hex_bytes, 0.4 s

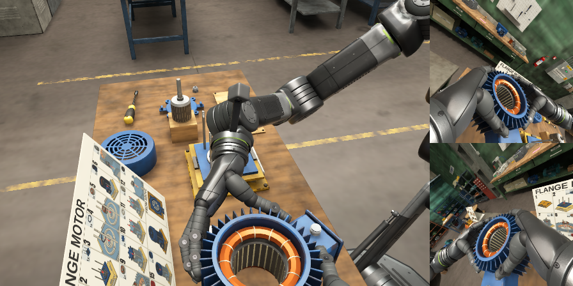R 41 374 242, 53 28 -80, -85 10 -52, 96, tips -5 -24 113, 17 125 113, 1 126 116, -14 124 111, -29 111 98. L 66 374 202, -52 28 81, 82 -9 56, 96, tips -3 26 113, 17 -124 113, 1 -125 116, -13 -123 111, -29 -110 98. Base. Camera 702, -1 64 77, 100 1 0

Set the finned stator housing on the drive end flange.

80480180D8007F78030008008008008008008008008008008008008008008008007FC7FD7F27FC8087F60008008008008008008008008008008008008008008008006BD5A671F
